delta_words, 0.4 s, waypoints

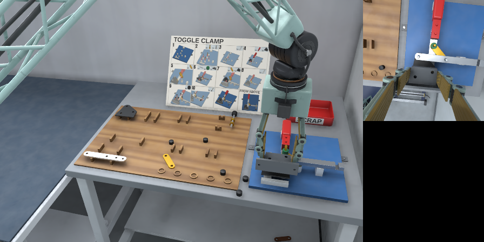R 248 647 764, 0 100 0, 95 0 -31, 77. Base. Camera 744, -3 55 83, 100 6 0

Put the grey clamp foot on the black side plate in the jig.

R right 1 down 9 tipaway 0 close 9
